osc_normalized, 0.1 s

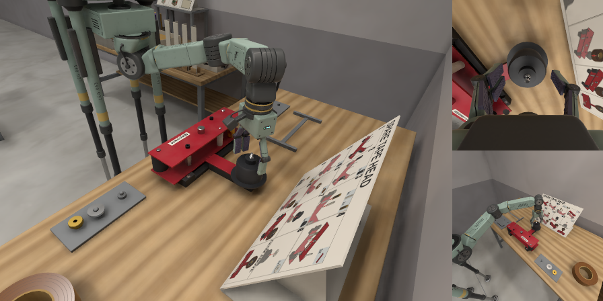R 857 -24 98, 0 0 -100, 96 -26 0, 88. Base. Camera 1178 -444 522, -56 56 -61, 68 73 5

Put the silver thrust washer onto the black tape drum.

[-0.011, -0.017, 0.090, 0.000, 0.000, 0.000, -0.47, 0.000, 0.000, 0.000]
